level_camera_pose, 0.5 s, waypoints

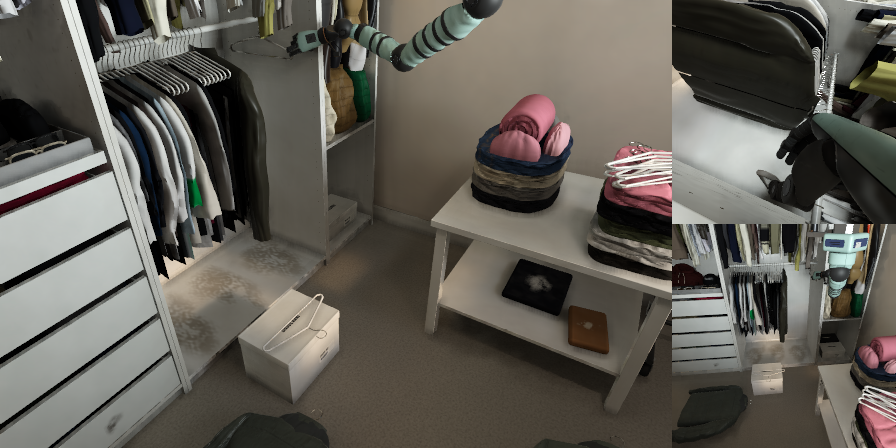R -178 402 1979, -56 41 72, -79 0 -62, 30, tips 15 24 124, 22 69 126, 5 69 125, -11 40 66, -27 38 59. Base. Camera 1549, -1 54 84, 100 2 0
R456601745444541572421500438030t500500500i500500500m500500500r500500500l500500500 B500500500

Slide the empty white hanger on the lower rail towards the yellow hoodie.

R452604750444541572421501439030r500500499l500500499
